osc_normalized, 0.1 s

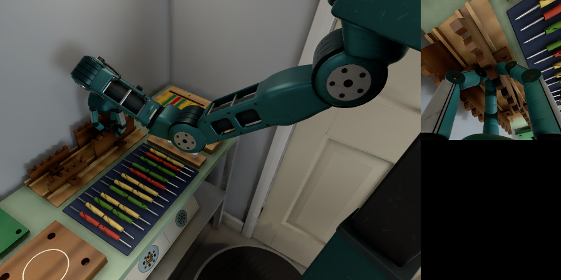R 556 247 69, 0 -1 -100, -79 61 -1, 3, tips 0 -6 150, 15 9 153, -6 3 149. Base. Camera -108 453 653, 54 -50 -67, -60 -79 10

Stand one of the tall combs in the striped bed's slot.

[-0.001, -0.001, 0.033, 0.000, 0.000, 0.000, 0.73, 0.000, 0.000, 0.000, 0.000, 0.000, 0.000, 0.000, 0.000, 0.000, 0.000, 0.000, 0.000]
